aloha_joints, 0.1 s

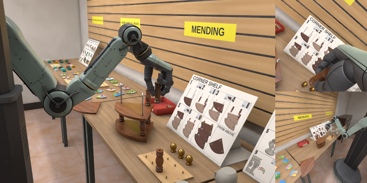R joints 89 25 112 8 -101 -9, 133 -584 269, 0 -1 -100, 23 -97 0, 16, tips 19 39 148, 31 74 149, 8 75 149, -13 52 68. Torso joints 668. Base. Camera -854 -305 576, 94 -19 -29, -20 -98 0
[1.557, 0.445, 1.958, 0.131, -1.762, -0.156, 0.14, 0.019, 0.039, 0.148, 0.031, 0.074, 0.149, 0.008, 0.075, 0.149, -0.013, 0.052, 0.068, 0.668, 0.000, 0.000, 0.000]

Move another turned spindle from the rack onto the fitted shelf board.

[1.480, 0.467, 1.994, 0.114, -1.826, -0.123, 0.00, 0.022, 0.055, 0.143, 0.029, 0.066, 0.146, 0.008, 0.066, 0.145, -0.013, 0.052, 0.068, 0.668, 0.000, 0.000, 0.000]
